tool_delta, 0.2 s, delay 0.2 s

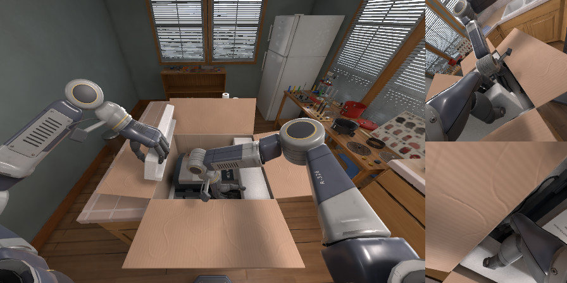R 98 548 293, 92 39 0, -39 92 0, 80, tips 15 -1 124, 21 94 126, 4 94 125, -12 95 122, -28 96 106. L -195 354 311, -3 100 0, -100 -3 0, 34, tips 16 -20 124, 21 -69 125, 4 -69 125, -13 -69 121, -27 -72 109. Base. Head 0 41. Camera 1668, 0 66 75, 100 0 0

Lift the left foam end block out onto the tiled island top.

R501491543502500500501t500500500m500500500r500500500l500500500 L500500500500500500485t500471491i499515496m500508498r500503499l500501500 B500500500 E500500
